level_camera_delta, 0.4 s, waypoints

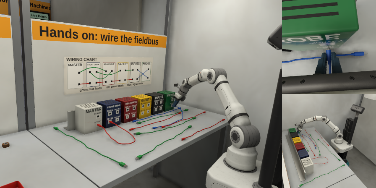R 308 460 1751, -33 89 32, 69 -1 73, 11. Base. Camera 510, 1 21 98, 100 -6 0

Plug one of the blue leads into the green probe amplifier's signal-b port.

R493500508501500501489
